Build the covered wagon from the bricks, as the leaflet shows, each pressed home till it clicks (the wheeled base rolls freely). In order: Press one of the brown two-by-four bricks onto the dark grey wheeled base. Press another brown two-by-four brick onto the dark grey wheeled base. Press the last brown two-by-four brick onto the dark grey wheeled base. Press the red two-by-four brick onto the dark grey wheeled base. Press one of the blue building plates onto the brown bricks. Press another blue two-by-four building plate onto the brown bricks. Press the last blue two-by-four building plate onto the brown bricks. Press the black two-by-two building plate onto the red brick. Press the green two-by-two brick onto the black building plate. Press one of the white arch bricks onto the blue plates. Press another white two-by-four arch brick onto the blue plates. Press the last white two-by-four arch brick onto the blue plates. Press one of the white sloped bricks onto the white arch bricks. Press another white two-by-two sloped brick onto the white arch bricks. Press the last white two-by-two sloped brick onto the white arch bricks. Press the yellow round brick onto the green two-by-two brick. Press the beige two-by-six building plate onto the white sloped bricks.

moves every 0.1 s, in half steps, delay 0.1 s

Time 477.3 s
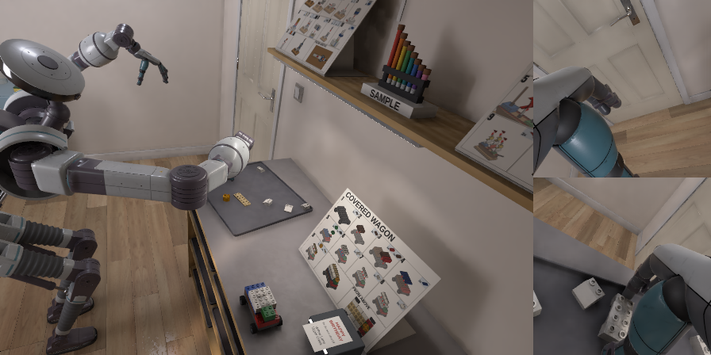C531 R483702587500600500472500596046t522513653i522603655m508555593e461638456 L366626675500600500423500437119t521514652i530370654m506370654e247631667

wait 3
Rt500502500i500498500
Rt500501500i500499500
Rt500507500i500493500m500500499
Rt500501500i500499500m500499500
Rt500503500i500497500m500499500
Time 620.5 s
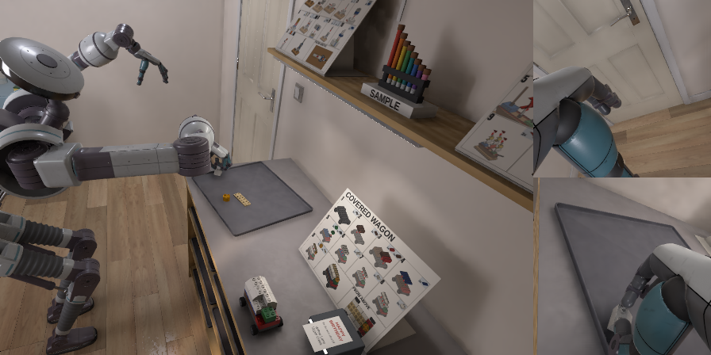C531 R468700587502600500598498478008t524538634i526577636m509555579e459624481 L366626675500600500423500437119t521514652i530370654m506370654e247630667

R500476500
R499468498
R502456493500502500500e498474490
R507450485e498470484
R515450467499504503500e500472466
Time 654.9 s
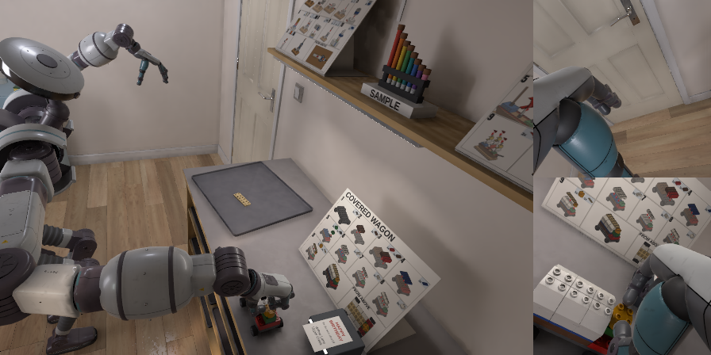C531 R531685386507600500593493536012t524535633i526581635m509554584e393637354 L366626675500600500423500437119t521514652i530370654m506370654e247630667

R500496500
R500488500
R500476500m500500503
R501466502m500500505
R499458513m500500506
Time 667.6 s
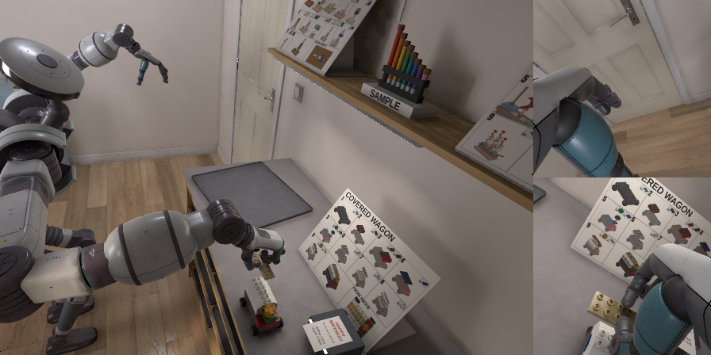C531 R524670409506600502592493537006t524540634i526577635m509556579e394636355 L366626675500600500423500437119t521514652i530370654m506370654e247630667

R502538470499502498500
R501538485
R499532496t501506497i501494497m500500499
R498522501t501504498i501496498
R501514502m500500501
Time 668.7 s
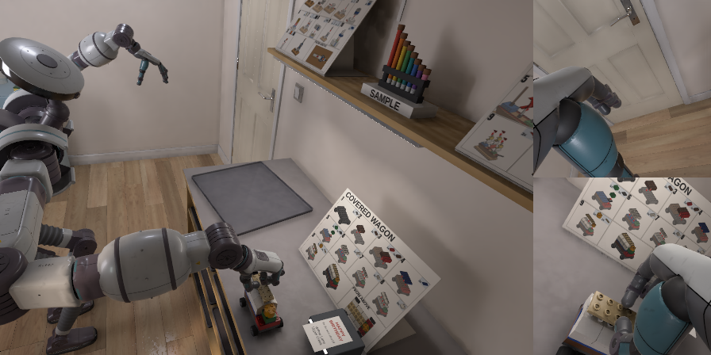C531 R525680401507600501593493536006t524540633i527577635m509556579e390636353 L366626675500600500423500437119t521514652i530370654m506370654e247630667

R500504500
R500504500498502501500
R500502500
R498502501498500501500
hold
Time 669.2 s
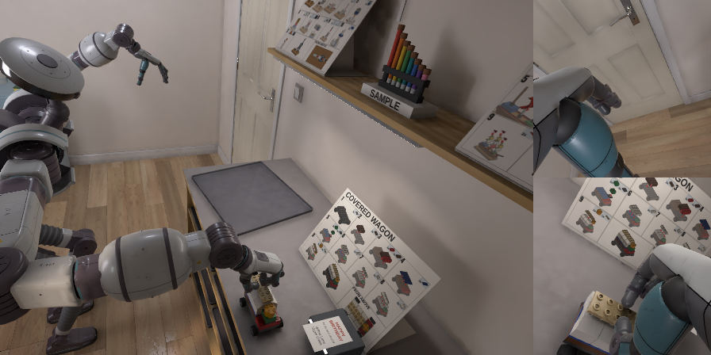C531 R524681401506600500593494535006t524540633i527577635m509556579e390636353 L366626675500600500423500437119t521514652i530370654m506370654e247630667

hold
hold
hold
R503500501500502500500
R503502501
hold
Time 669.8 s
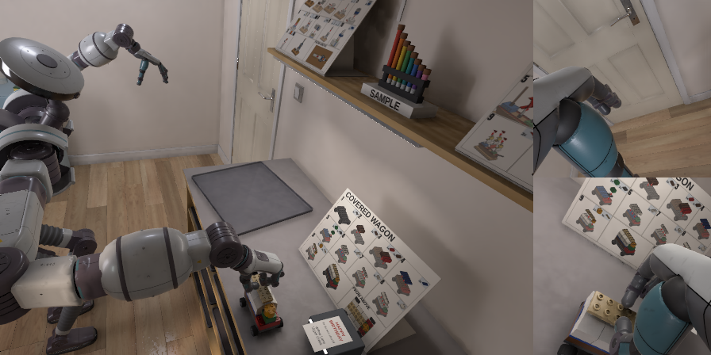C531 R524681401506600499594495535006t524540633i527577635m509556579e391636353 L366626675500600500423500437119t521514652i530370654m506370654e247630667

hold
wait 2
R501500497497500499500
hold
R500502500
R501504502
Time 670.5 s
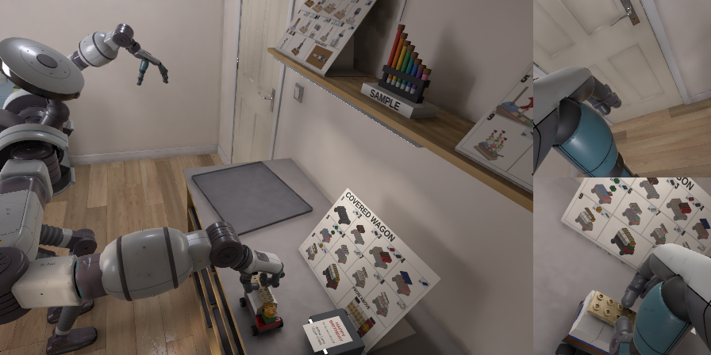C531 R525682401506600498594495535006t524540633i527577635m509556579e391636353 L366626675500600500423500437119t521514652i530370654m506370654e247630667

hold
R500504500
hold
R500500500t501505498
Ri501495498
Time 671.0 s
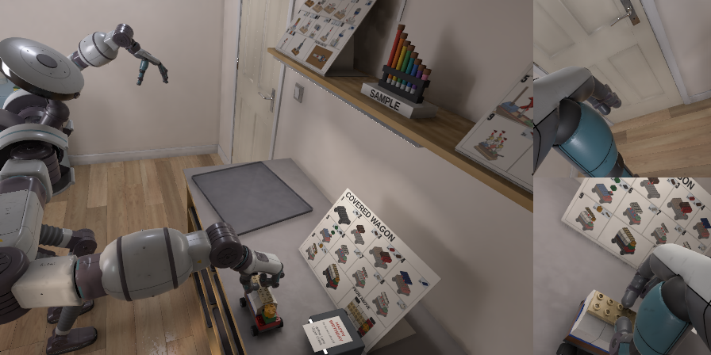C531 R525682401506600498594495535006t524540633i527577635m509556579e391636353 L366626675500600500423500437119t521514652i530370654m506370654e247630667

hold
hold
Rt500506498m500500499
hold
R500500500
R500504500
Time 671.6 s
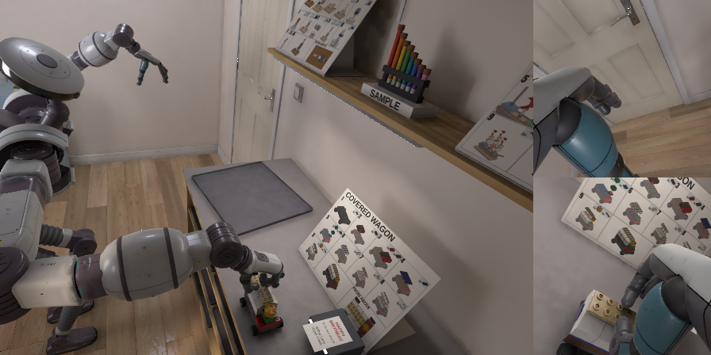C531 R525682401506600498594495535006t524540633i527577635m509556579e391636353 L366626675500600500423500437119t521514652i530370654m506370654e247630667

R500510500
R500516500t501507497i501493497
R500520500t501509496i501492496
R500524500t501510496i501491496
R501530497i502490496
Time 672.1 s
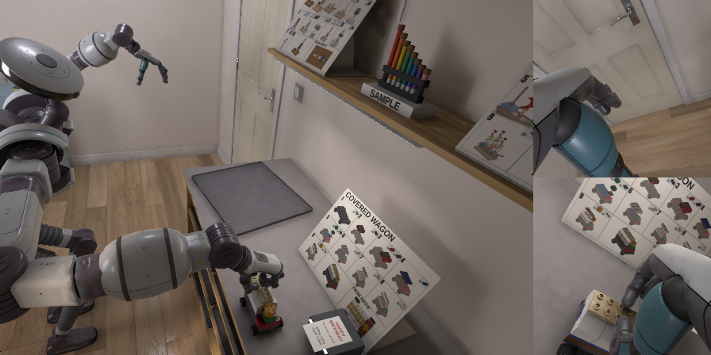C531 R525683401507600498594494534006t524541633i526577635m509556578e391636353 L366626675500600500423500437119t521514652i530370654m506370654e247630667

R501534497t501512496i502488496
R501540497
R501542497t501510497i501490497m500500501
R502546495t501507498i501493498m500500502
R502548495t501504500i501495500m500499503
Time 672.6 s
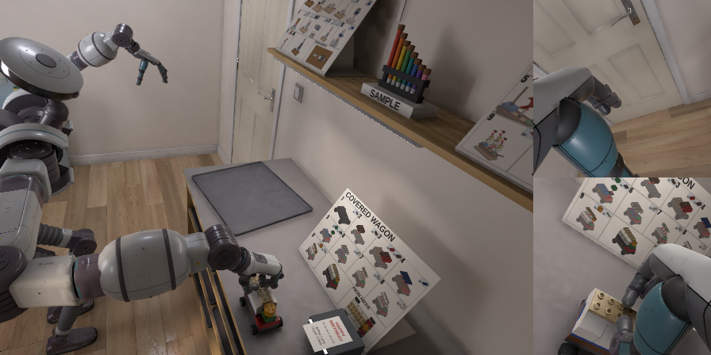C531 R524684402507600499594493534005t524541632i527577634m509556579e390635353 L366627675500600500423500437119t521514652i530370654m506370654e247630667

R502552495t500503501i500496501m500499505
R502554495
R502556495m500500504
hold
R504558494
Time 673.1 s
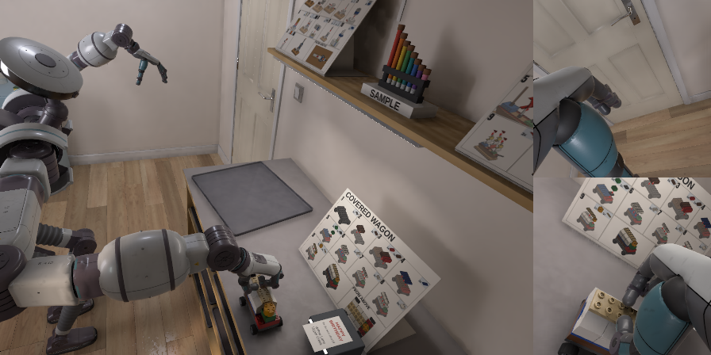C531 R524684402508600500594493534005t524541630i527578633m509555584e390635353 L365627675500600500423500437119t521514652i530370654m506370654e247630667

Rm500500502
hold
R504560494
hold
hold
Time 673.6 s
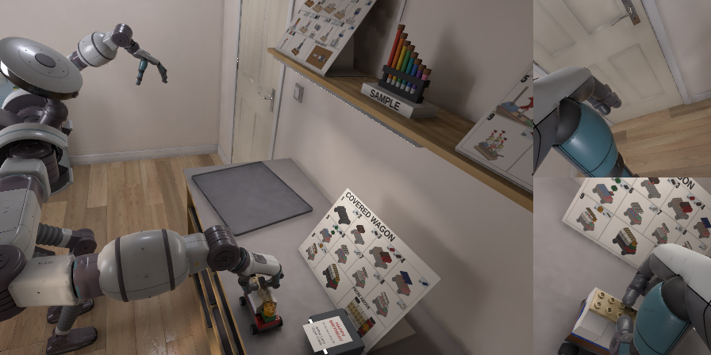C531 R524684402508600500594493534005t524541630i527578632m509555587e390635353 L365627675500600500423500437119t521514652i530370654m506370654e247630667

hold
R507528495499500503500
R504542492498498505500
R502540493497498503500
R500534496
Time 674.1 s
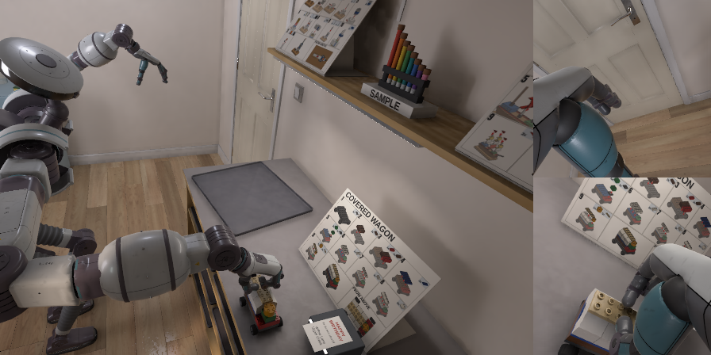C531 R524684402507600500594493534005t524540631i527577633m509555587e390635353 L366627675500600500422500437119t521514652i530370654m506370654e247630667

R500526496
R502518495
R502512495
R500508496
R499506498
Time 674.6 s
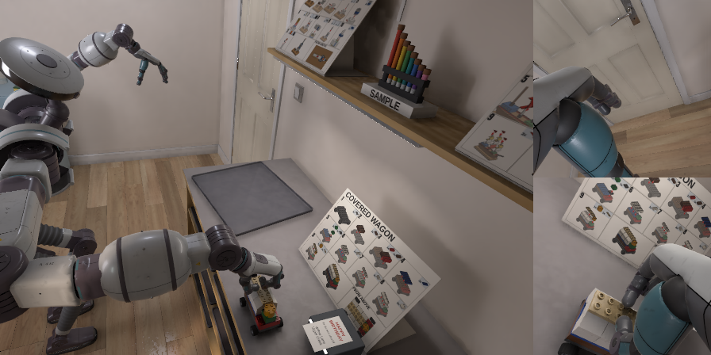C531 R525684401507600499594494534005t524541632i526577634m509555587e390635353 L366626675500600500423500437119t521514652i530370654m506370654e247630667

R500504500
R500504500
hold
hold
Rt500502499i500498499
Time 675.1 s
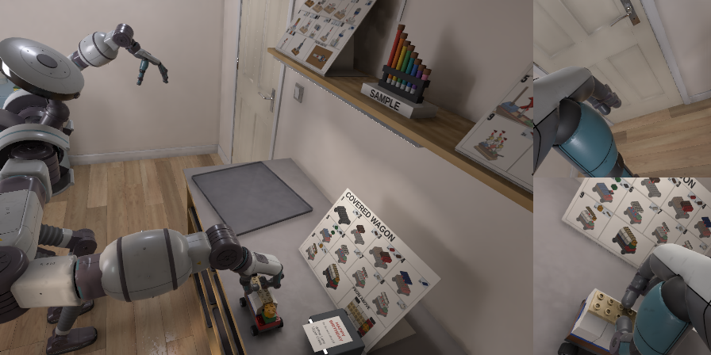C531 R525683401506600499594495534004t524541633i526576635m509555587e390635353 L366626675500600500423500437119t521514652i530370654m506370654e247630667

Rt500499500i500499500
Ri500501500
hold
Rt500498500i500502500
Ri500502500
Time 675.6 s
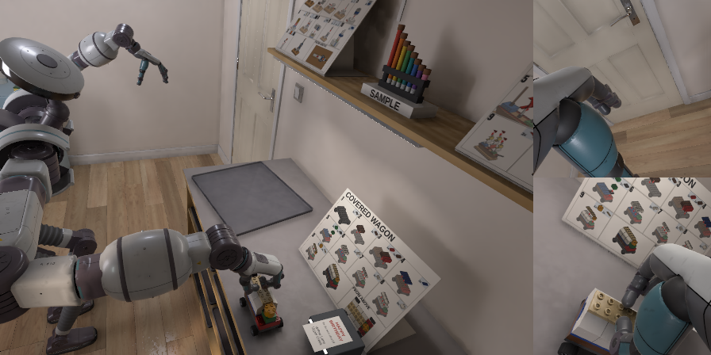C531 R524683401506600499594495535005t524541633i526577635m509555587e391635353 L366626675500600500423500437119t521514652i530370654m506370654e247630667

Rt500494501i499505501
Rt500494501i499506501
Rt500494501
Ri499504501
Rt501500500i500499500m500500501
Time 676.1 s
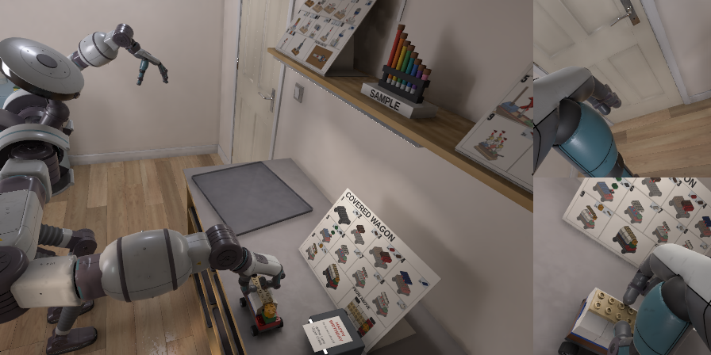C531 R524684401506600498594495535015t524534633i526583635m509555587e390635353 L366626675500600500423500437119t521514652i530370654m506370654e247630667

Rt500501500m500500503
Rm500500504
hold
hold
R500496500
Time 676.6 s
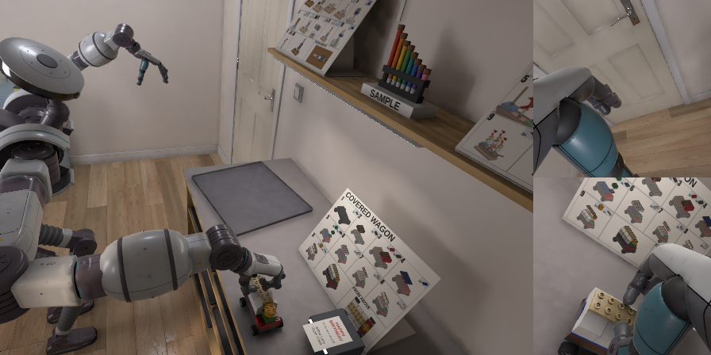C531 R525684401506600498594495535014t524534634i526582635m509554591e391635353 L366626675500600500423500437119t521514652i530370654m506370654e247630667

R499490498i500499500
R499484498
R500478500m500500501
R500470500
R500464500t500498500i500502500
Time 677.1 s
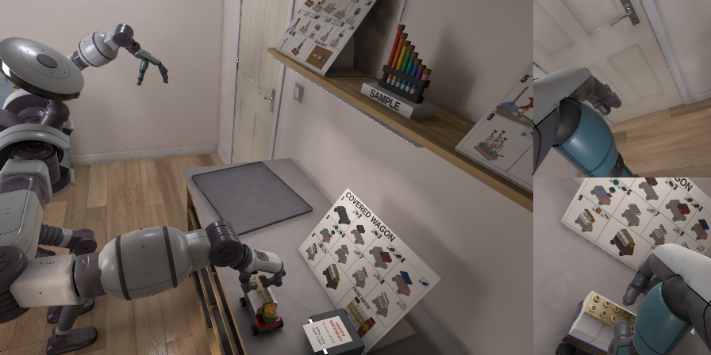C531 R524680401506600498594495535013t524535634i526581635m509554592e391635353 L366626675500600500423500437119t521514652i530370654m506370654e247630667

R496456501501500502500t500495500i499506500m500500501
R494448502t500499500i500502500
R489444500500500504500t500497500i500503500
R482444498500500506500t500494500i499505499
R473446497t500491502i499509502
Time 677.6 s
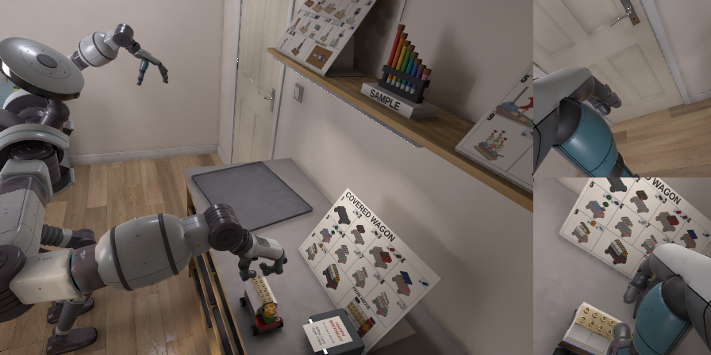C531 R523667401504600499594497535019t524531633i525586635m509554593e391634354 L366626675500600500423500437119t521514652i530370654m506370654e247630667

R467448497501500504500t498490508i498510508e492506495
R464452496501500504500t497489513i497510513
R467458497501500504500t498491514i498510515
R469466497500500504500t502489512i499506510
R474470499500500504500t502490506i499508505
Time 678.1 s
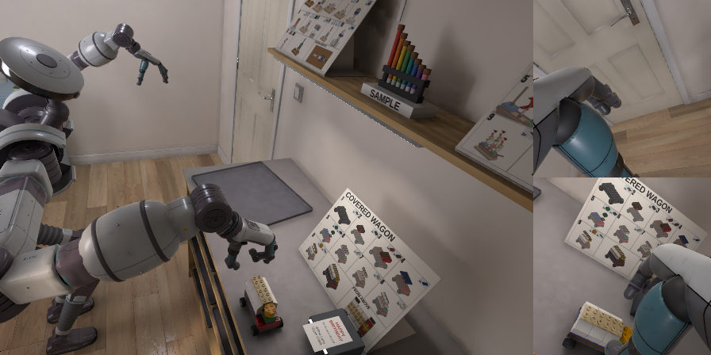C531 R514654400501600500594499534045t521514649i522604652m509554593e389635352 L366626675500600500423500437119t521514652i530370654m506370654e247630667

R480476499t501491502i500510501
R485482499t499490500i500512500
R489488500t499488500i500511500
R492492501t499489500i500507501
Rt499488499i500506500
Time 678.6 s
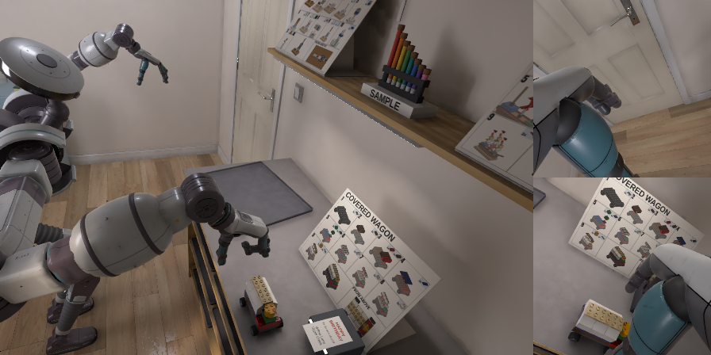C531 R509649400500600499594500534070t522497653i521620654m509554593e387635352 L366626675500600500423500437119t521514652i530370654m506370654e247630667

Rt499491499i500508498
hold
hold
hold
hold
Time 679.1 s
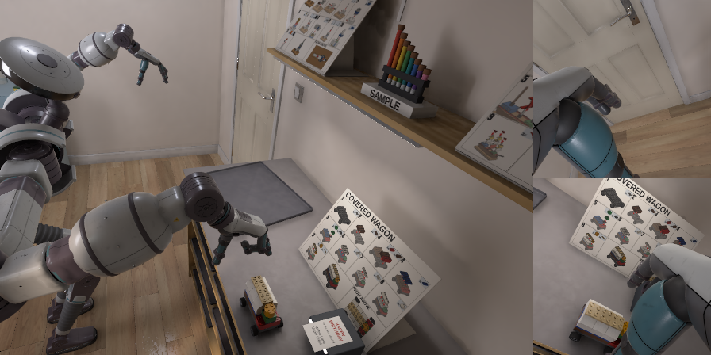C531 R509649400500600499594500534085t521486652i521629653m509554593e386635351 L366626675500600500423500437119t521514652i530370654m506370654e247630667

hold
hold
hold
hold
hold
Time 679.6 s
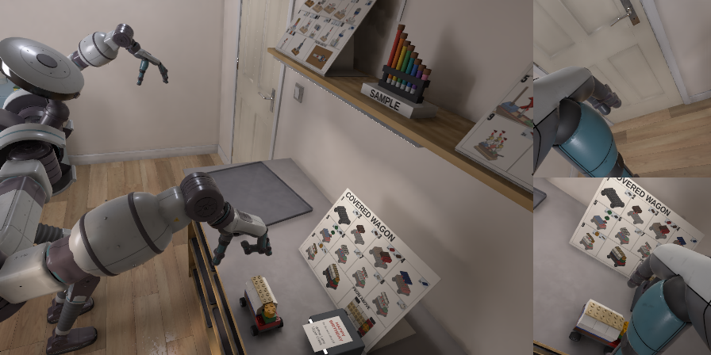C531 R509649400500600499594500534085t521486652i521629653m509554593e387635352 L366626675500600500423500437119t521514652i530370654m506370654e247630667

hold
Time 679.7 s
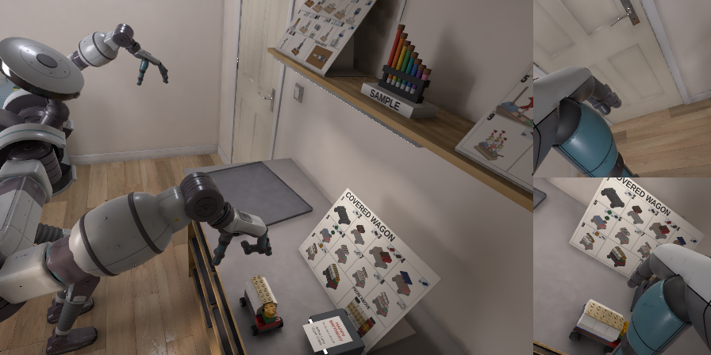C531 R509649400500600499594500534085t521486652i521629653m509554593e387635352 L366626675500600500423500437119t521514652i530370654m506370654e247630667

hold
hold
hold
hold
hold
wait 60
done
